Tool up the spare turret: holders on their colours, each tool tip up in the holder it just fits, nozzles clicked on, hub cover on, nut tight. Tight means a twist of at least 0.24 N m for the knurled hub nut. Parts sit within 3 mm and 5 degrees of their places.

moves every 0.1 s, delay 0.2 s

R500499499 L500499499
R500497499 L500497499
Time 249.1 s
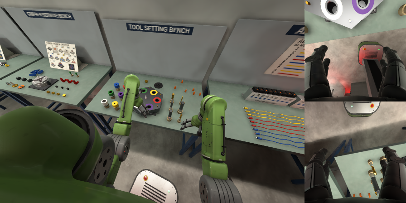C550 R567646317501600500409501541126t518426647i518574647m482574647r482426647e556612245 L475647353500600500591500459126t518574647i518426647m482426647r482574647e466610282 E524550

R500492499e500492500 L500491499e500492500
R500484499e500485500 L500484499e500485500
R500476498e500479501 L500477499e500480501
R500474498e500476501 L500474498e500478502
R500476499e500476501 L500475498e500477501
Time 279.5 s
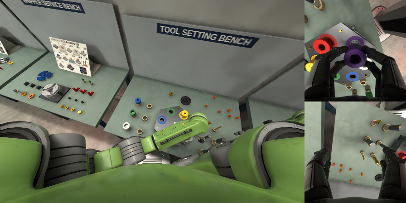C560 R642647279501600500400501500126t518426647i518574647m482574647r482426647e572608253 L552672287500600500430500429031t520522646i518476646m482477646r482523646e481614257 E500560

L499502500i501535484m501533485r501467485
L499507500i502535484m502533485r502467485
L498511500i502535484m502533484r502467485
L498514499i502535484m502533484r502467485
L498515500i502535484m502533484r502467485
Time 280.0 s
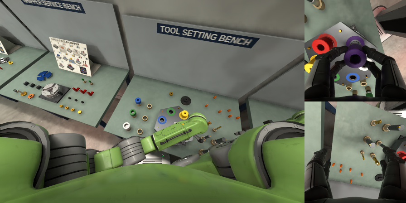C560 R642647279501600500400501500126t518426647i518574647m482574647r482426647e572608254 L552674288500600500430500429031t520523646i518476646m482477646r482523646e481615257 E500560

L498516499i502535484m502533484r502467485
L499513500i502535484m502533484r502467485
L499510499i502535484m502533484r502467485
L499506499i502535484m502533484r502467485
L499504500i502535484m502533484r502467485
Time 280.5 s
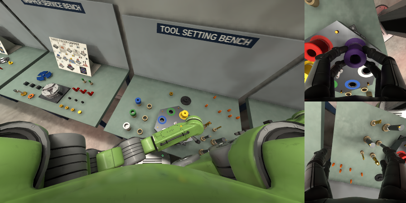C560 R642647279501600500400501500126t518426647i518574647m482574647r482426647e572608254 L552684288500600500430500429031t520523646i518476646m482477646r482523646e481619258 E500560

Li502535484m502533484r502467485
Li502534484m502532485r502467485
Lt497476490i502534484m502533485r502467485
Li502534484m502533485r502467485
L499501500t499482493i502527489m502525490r502474490
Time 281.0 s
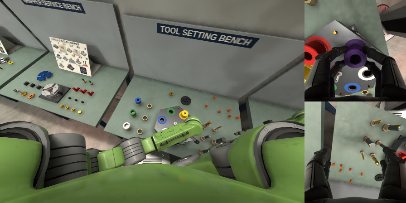C560 R642647279501600500400501500126t518426647i518574647m482574647r482426647e572608254 L552686288500600500430500429031t520523646i518476646m482477646r482523646e481619258 E500560

Lt500494498i501510497m501509497r501491497
L499500499t501500500i500499500m500499500r500500501
L499499499t500501500i500499500m500499500r500501500
L498496499t500502500i500499500m500499500r500501500
L496486500t499502500i500498500m500498500r500502500
L491475502t499505500i500496500m500495500r500505500
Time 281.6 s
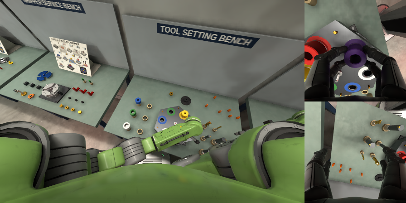C560 R642647279501600500400501500126t518426647i518574647m482574647r482426647e572608254 L552686288500600500430500429036t521525646i518473647m482474646r482526646e481619257 E500560

L477475510t498512500i500489500m500488500r500512500
L464480518t498517499i500484499m500484500r500516500e479499499
L455488524t499513500i500487500e475502498
L451495527i500493500m500492500e474503497
L450499528e476503496
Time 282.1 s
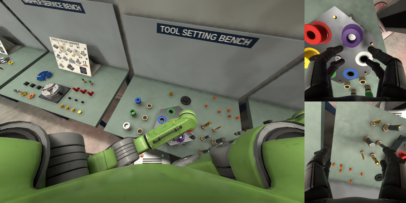C560 R642647279501600500400501500126t518426647i518574647m482574647r482426647e572608254 L541675294501600501430501429063t519540646i518460646m482462646r482539647e474617257 E500560

L451500526e479503495
L450501526e481504494
L448503527e484504494
Re500499500 L447504527e487505495
L447504526
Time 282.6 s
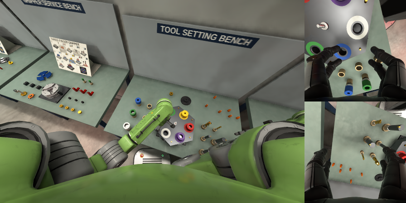C560 R642647279501600500400501500126t518426647i518574647m482574647r482426647e573608254 L515675309501600500430501429071t519544646i518456647m482457646r482543646e461619254 E500560

L448505527
L449506528
L449507527
L449506527
L449507526
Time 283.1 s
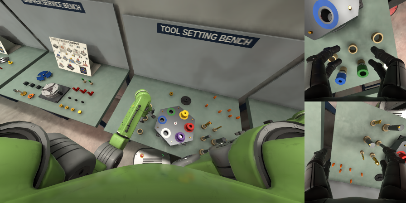C560 R642647279501600500400501500126t518426647i518574647m482574647r482426647e573608254 L488677324501600500430501429071t519544646i518456647m482457646r482543646e456621253 E500560

L451509524
L460513519
L473515513
L486510506
hold
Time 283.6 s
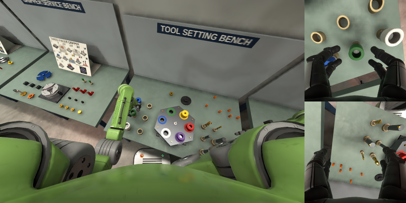C560 R642647279501600500400501500126t518426647i518574647m482574647r482426647e573608253 L463683337501600500430501429071t519544646i518456647m482457646r482543646e454624260 E500560

hold
hold
L499511500t500497500i500503500m500503500r500497500
L498522500t500491500i500508500m500509500r500491500
L498524500t500488500i500512500m500512500r500488500
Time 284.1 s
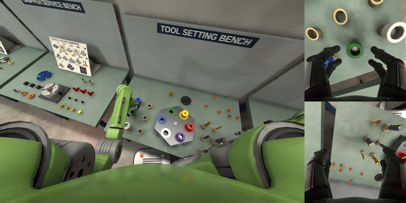C560 R642647279501600500400501500126t518426647i518574647m482574647r482426647e573608254 L462686338501600500430500429071t519543646i518457647m482457646r482543646e454625260 E500560

L499520500t500488500i500512500m500512500r500488500
L500512499t500488500i500512500m500512500r500488500
Lt500488500i500512500m500512500r500488500
Lt500495500i500505500m500504500r500495500
Lt500494498i500510497m500508498r500491498
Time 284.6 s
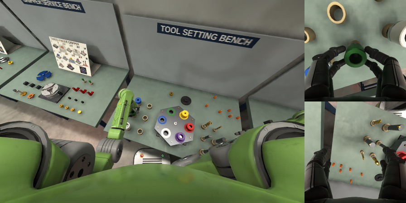C560 R642647279501600500400501500126t518426647i518574647m482574647r482426647e573608253 L462695338500600500430500429038t519526647i518472647m482474646r482527647e454628260 E500560

Lt500487495i500521492m500519493r500481493
Lt500484493i500525490m500524490r500476490
Li500523491m500522491r500477491
Lt499486495m500521492r500478492
L499497499i500522492
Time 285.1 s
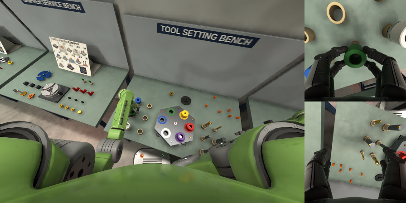C560 R642647279501600500400501500126t518426647i518574647m482574647r482426647e573608253 L462695338500600500430500429033t519524646i518475646m482476645r482524646e454628260 E500560

L500497500
L500497500
Lt499483494i500526490m500524491r500475490
Lt499481493i500529488m500527489r500472488
Lt499478491i500532486m500531487r500469486
L499491499
L499482498m500530487
L504473499
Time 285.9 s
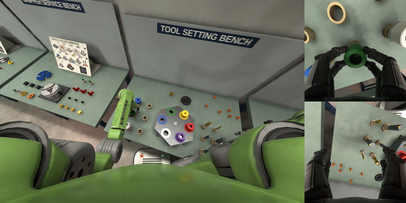C560 R642647278501600500400501500126t518426647i518574647m482574647r482426647e573608253 L462695338500600500430500429032t519524646i518476646m482477645r482524646e454628260 E500560

L513465499
L525464500
L539469500
L548476500
L552480500
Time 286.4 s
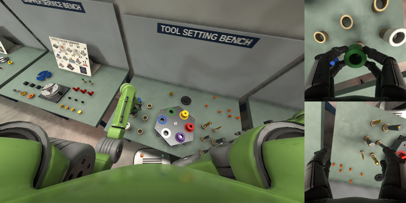C560 R642647279501600500400501500126t518426647i518574647m482574647r482426647e573608253 L470680338500600501430501429032t519524646i518476646m482477645r482524645e456623260 E500560

L553484500
L553487500
L554489500
L554489499
L554489498
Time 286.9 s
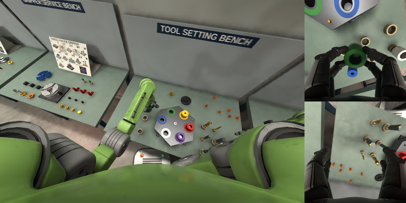C560 R642647278501600500400501500126t518426647i518574647m482574647r482426647e573608253 L498672338500600500430500429032t519524646i518476646m482477645r482524645e463617267 E500560

L556489499
L555492500
L554494499
L546499498
L533504499
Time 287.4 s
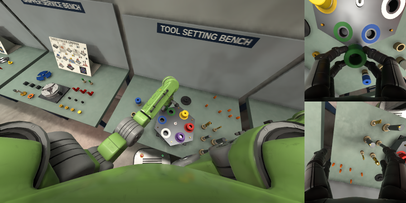C560 R642647278501600500400501500126t518426647i518574647m482574647r482426647e572608253 L531669338499600500430499429032t519524645i518476646m482477645r482524645e481609279 E500560

L518504500
L506500499
hold
hold
hold
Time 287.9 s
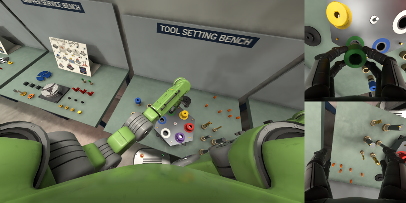C560 R642647278501600500400501500126t518426647i518574647m482574647r482426647e572608253 L541671338500600500430500429032t519524645i518476646m482477645r482524645e487608281 E500560

hold
hold
L499498500
hold
hold
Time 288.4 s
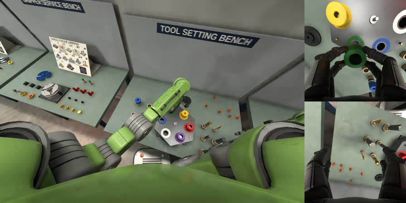C560 R642647278501600500400501500126t518426647i518574647m482574647r482426647e572608253 L541671338500600500430500429032t519524645i518476646m482477645r482524645e487608281 E500560

hold
L499502499
L500508499
L500512499
L499513499
L498515499
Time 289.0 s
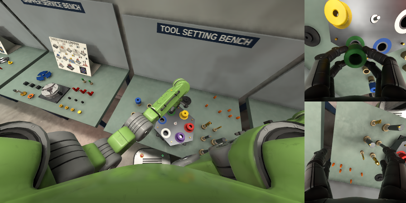C560 R642647278501600500400501500126t518426647i518574647m482574647r482426647e572608253 L541675339500600500430500429032t519524645i518476646m482477645r482524645e488609282 E500560

L499515499
L499513499
L499509499
L498506499
L498504499
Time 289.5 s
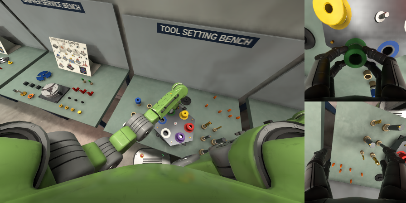C560 R642647278501600500400501500126t518426647i518574647m482574647r482426647e572608253 L541684339500600500430500429032t519524645i518476646m482477645r482524645e488612282 E500560

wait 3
L499500498t499484494i501524491m501523491r501476491
Lt500494499i500509498m500508498r500491498
L499498499t500501500i500499500m500499500r500501500
L499496499t500501500i500499500m500499500r500501500
L498485498t500502500i500499500m500499500r500501500
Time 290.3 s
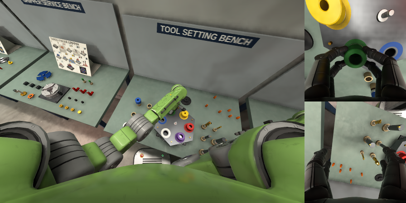C560 R642647279501600500400501500126t518426647i518574647m482574647r482426647e572608253 L541686339501600500430501429032t519524646i518476646m482477645r482524646e488613282 E500560

L494472496t500502500i500499500m500499500r500501500
L482470491t499506500i500495500m500495500r500505500
L467475487t499512500i500489500m500488500r500512500
L456483484t499515500i500485500m500484500r500516500
L451490483
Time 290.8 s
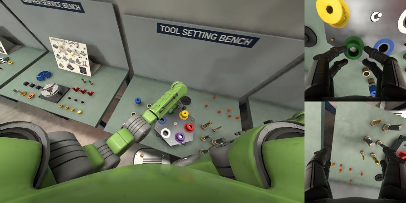C560 R642647278501600500400501500126t518426647i518574647m482574647r482426647e572608253 L538677337501600501430501429040t519528646i518472646m482473646r482527646e484611279 E500560

L448497483m500492500
L448500483i500497500
L448503482
L449505483
L449507483
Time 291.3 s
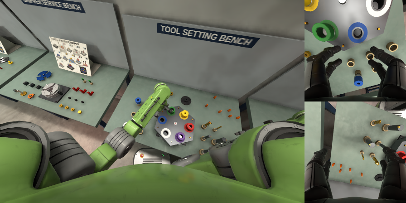C560 R642647279501600500400501500126t518426647i518574647m482574647r482426647e573608253 L513671329502600501430502429069t518543646i518458646m482457646r482543646e467614265 E500560

L449507484
L449507483
L449507483
L449508482
L449509482
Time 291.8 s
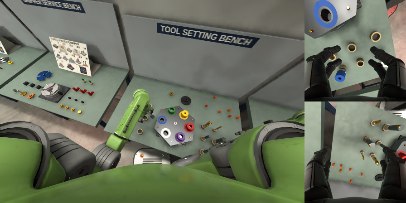C560 R642647279501600500400501500126t518426647i518574647m482574647r482426647e573608254 L483674320501600501430502429070t518543646i518457646m482457646r482543646e453616246 E500560

L450511481
L453513481
L463515485
L474516490
L486511495
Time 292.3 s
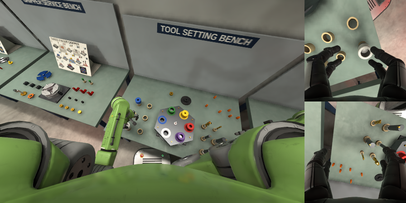C560 R642647279501600500400501500126t518426647i518574647m482574647r482426647e573608254 L460679312502600501430501429070t518543646i518457646m482457646r482543646e452617234 E500560

L495504498
hold
hold
hold
hold
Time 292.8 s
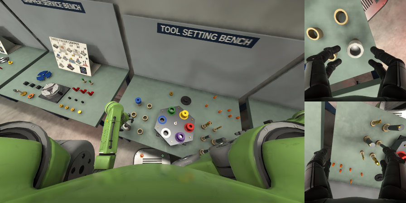C560 R642647279501600500400501500126t518426647i518574647m482574647r482426647e573608254 L453683309501600500430501429070t518543646i518457646m482457646r482543646e453619231 E500560

L499501500
hold
hold
L499500499
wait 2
L499512500t500494500i500506500m500506500r500494500
L499523500t500488500i500511500m500512500r500488500
